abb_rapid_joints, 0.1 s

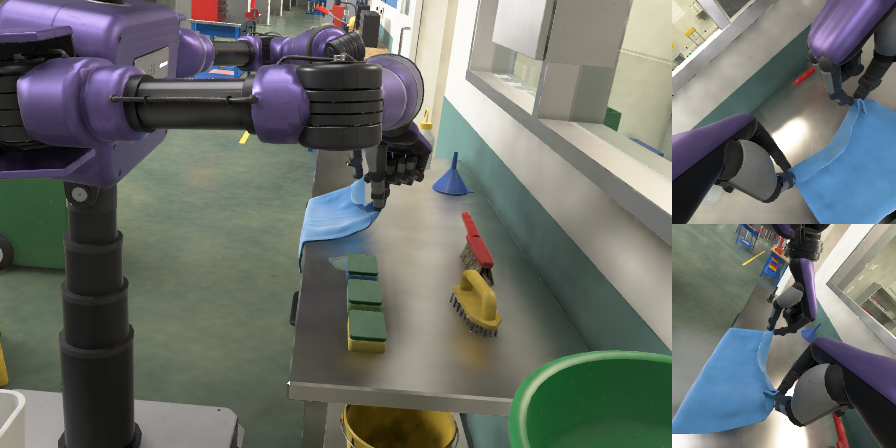R joints 103 18 -97 100 88 -47 15, 670 129 962, -1 2 -100, 34 94 2, 0, tips 28 74 215, 28 100 219, 12 79 109, -18 75 98, -39 73 88. L joints 86 64 -74 126 71 -85 57, 636 372 958, -21 2 -98, -97 7 21, 0, tips 27 -71 216, 28 -98 218, 12 -79 109, -18 -75 98, -39 -73 89. Torso joints 402. Camera 522 -1350 1462, 3 93 -36, 100 0 9
T_ROB_R: MoveAbsJ [102.8,18.2,-97.0,99.9,88.5,-47.0,14.8], vmax, fine, tool0;
T_ROB_R: g_MoveTo 0.0;
T_ROB_R: Set_thumb [27.7,73.7,214.6];
T_ROB_R: Set_index [28.4,99.9,218.7];
T_ROB_R: Set_middle [11.8,78.9,109.1];
T_ROB_R: Set_ring [-17.6,75.3,97.7];
T_ROB_R: Set_little [-38.6,72.7,88.5];
T_ROB_L: MoveAbsJ [86.4,63.8,-74.0,126.0,70.9,-85.4,56.7], vmax, fine, tool0;
T_ROB_L: g_MoveTo 0.0;
T_ROB_L: Set_thumb [27.5,-71.0,215.7];
T_ROB_L: Set_index [28.3,-98.3,218.0];
T_ROB_L: Set_middle [11.7,-78.9,109.4];
T_ROB_L: Set_ring [-17.9,-75.3,98.0];
T_ROB_L: Set_little [-38.6,-72.9,88.9];
Set_torso [401.9];

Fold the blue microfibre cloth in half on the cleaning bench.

T_ROB_R: MoveAbsJ [100.3,17.3,-97.1,94.1,88.4,-45.3,9.8], vmax, fine, tool0;
T_ROB_R: Set_thumb [28.4,88.0,209.7];
T_ROB_R: Set_index [31.7,79.8,211.1];
T_ROB_R: Set_middle [11.3,78.8,109.8];
T_ROB_R: Set_ring [-18.1,75.3,97.9];
T_ROB_R: Set_little [-37.8,72.7,88.7];
T_ROB_L: MoveAbsJ [83.8,62.6,-74.6,122.8,64.6,-80.8,56.1], vmax, fine, tool0;
T_ROB_L: Set_thumb [28.5,-89.3,209.0];
T_ROB_L: Set_index [31.4,-79.3,210.9];
T_ROB_L: Set_middle [11.6,-79.0,109.6];
T_ROB_L: Set_ring [-18.4,-75.6,97.2];
T_ROB_L: Set_little [-37.7,-72.8,88.8];
Set_torso [400.2];
